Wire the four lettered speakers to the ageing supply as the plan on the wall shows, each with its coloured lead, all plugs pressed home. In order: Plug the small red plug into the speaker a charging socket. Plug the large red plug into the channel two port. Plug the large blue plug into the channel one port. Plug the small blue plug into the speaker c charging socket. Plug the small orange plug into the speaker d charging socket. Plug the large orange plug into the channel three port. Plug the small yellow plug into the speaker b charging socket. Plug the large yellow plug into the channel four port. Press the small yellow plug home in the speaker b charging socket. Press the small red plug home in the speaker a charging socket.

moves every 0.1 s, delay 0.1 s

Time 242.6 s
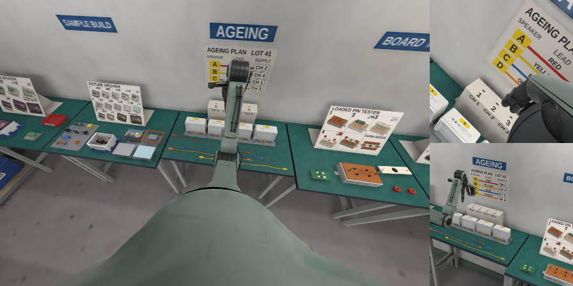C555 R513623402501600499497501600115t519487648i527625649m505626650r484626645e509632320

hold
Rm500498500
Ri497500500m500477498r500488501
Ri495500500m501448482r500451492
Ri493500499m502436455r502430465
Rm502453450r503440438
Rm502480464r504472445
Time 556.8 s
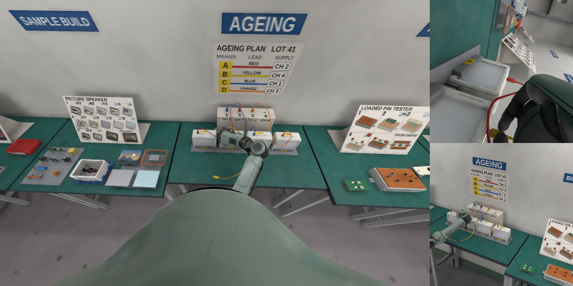C555 R515665388494539592400497494000t522541629i524567632m508554576r487551567e509663268

R499501499500500500500
R499501500500497500500t501506497i501494497
R500501501500496500500t501507497i501493496
R500501500500496500500t501505498i501495497
R500500500500499500500t501506498i501494497
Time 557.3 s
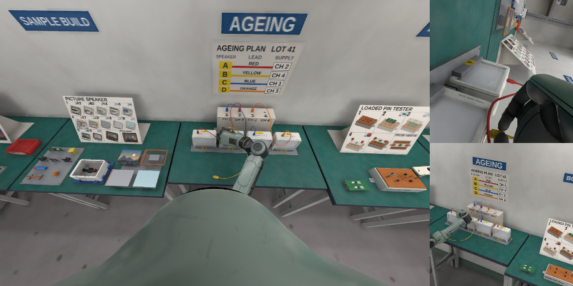C555 R514665388492539592400497493000t522541628i524567632m508554576r487551567e509663268

R500500500500503500500t502507497i502493496
Rt501506498i501494497
hold
Rt501505498
Ri501495497
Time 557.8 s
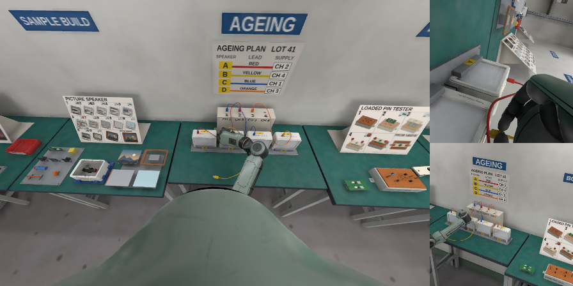C555 R514665388493539592400497494000t522542629i524567632m508554576r487551567e509663267

hold
hold
hold
R500499500
R500498500500500501500
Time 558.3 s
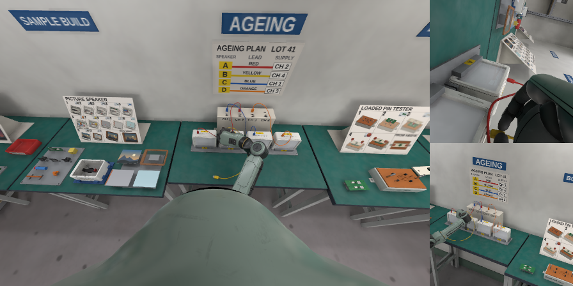C555 R514665388493539592400497494000t522542629i524567632m508554576r487551567e509663267

R501498500500500503500
R501499500500500503500
R500500500500500502500
hold
hold
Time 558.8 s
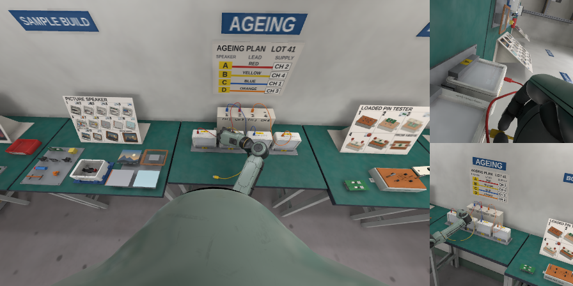C555 R514665388492539592400493494000t522541629i524567632m508554576r487551567e509663267

hold
R500499499500500501500
R500499499500499501500
R500500499500497502500
hold
R501500500500498501500
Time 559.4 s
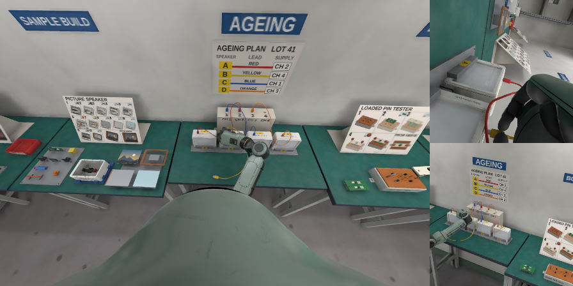C555 R514664388489539592401491492000t522541629i524567632m508554576r487551567e510663268

hold
hold
hold
R500500501
R500501501
hold
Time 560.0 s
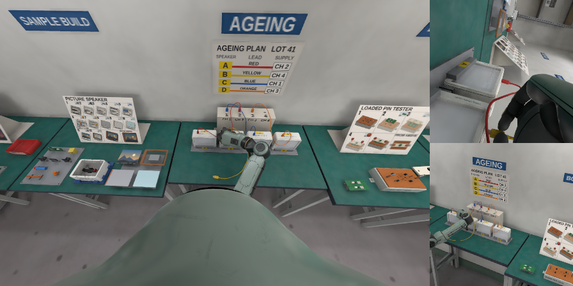C555 R515664388487538591401490490000t522541629i524567632m508554576r487551567e510662269

R500501500i501493497
R500501500
R499502500
hold
R500500500t501507498i502493496
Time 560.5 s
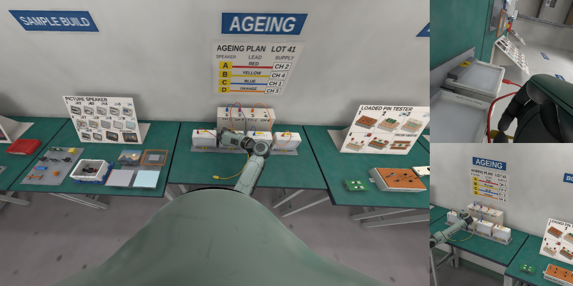C555 R514665388487538591401490490000t522541629i524566632m508554576r487551567e510662269

Rt501507497
Ri501492495
Rt501507497
R500500500
hold
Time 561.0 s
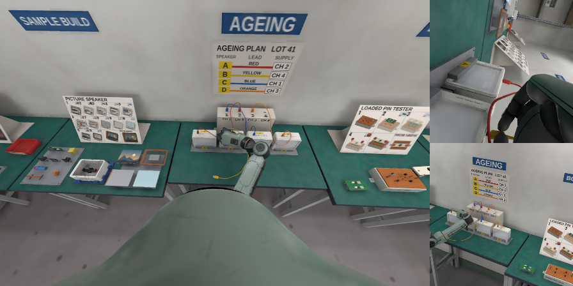C555 R514665388487539591401490490000t522541629i524566632m508554576r487551567e510662269

Rt501507497i501493496
R500499499
hold
R499498500500500502500
R499498501500500504500
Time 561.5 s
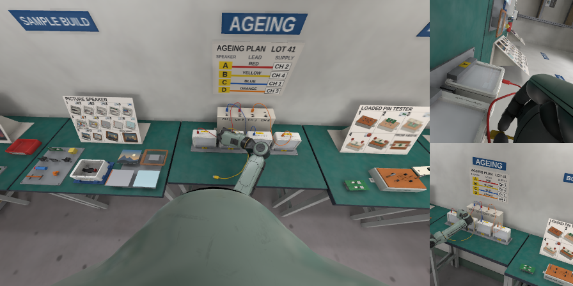C555 R514665388487538591401490490000t522541629i524566632m508554576r487551567e510662269

R500499500501500504500
R500500500501500504500
R500501500500500503500
R500500500
hold
